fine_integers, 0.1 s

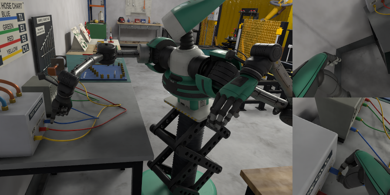R 663 -151 55, 46 15 -88, -31 -89 -32, 0, tips 12 37 124, 16 57 125, 6 45 63, -10 43 56, -22 42 51. L 259 403 233, 0 0 -100, -100 0 0, 96, tips 15 12 123, 21 -106 124, 4 -106 125, -13 -107 122, -28 -104 102. Base. Camera 775 761 520, -51 -78 -38, -85 53 5
66274,-15104,5520,-27674,5634,-6277,0,1213,3701,12402,1593,5670,12513,642,4499,6293,-1003,4333,5574,-2181,4152,5083,25880,40275,23259,-22222,22201,-34,9600,1504,1198,12309,2111,-10567,12423,399,-10621,12529,-1255,-10690,12154,-2814,-10438,10222,0,0,0

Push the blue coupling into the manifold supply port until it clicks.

67198,-15660,5499,-27649,5608,-6436,11,1804,6309,11294,2094,3224,11377,637,4445,6340,-1016,4362,5557,-2128,4122,5106,26084,40180,23247,-22229,22205,3,9600,1503,1197,12309,2111,-10565,12424,399,-10618,12530,-1255,-10691,12154,-2814,-10436,10223,6,-1,0
